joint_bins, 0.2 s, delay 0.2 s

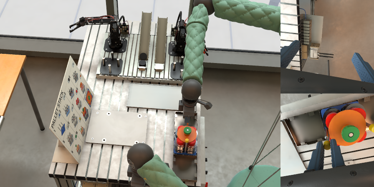R joints 80 27 -98 120 75 -83 88, 571 44 129, 0 0 -100, -10 99 0, 15. L joints 66 71 -62 110 84 -97 37, 698 482 277, 0 0 -100, 0 100 0, 110. Torso joints 781. Base. Camera 565 1105 1601, 13 -61 -78, -98 -20 0

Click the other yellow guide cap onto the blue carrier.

126 128 126 129 125 129 130 0 128 128 128 128 128 128 128 255 128 128 128 128
